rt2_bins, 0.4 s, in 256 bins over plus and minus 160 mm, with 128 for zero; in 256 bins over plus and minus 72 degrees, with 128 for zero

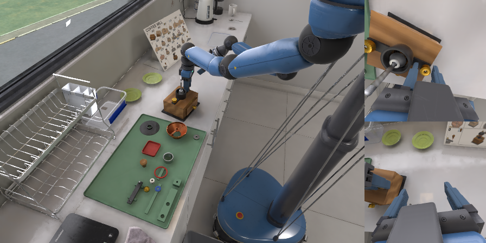R 621 -206 1002, 61 24 -75, 36 -93 0, 94. L 617 -44 962, 0 0 -100, 27 -96 0, 36. Base. Camera 91 845 1737, 37 -59 -71, -84 -54 1

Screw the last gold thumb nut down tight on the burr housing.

0 128 128 128 128 128 128 0 128 128 129 128 128 206 158 128 128 128
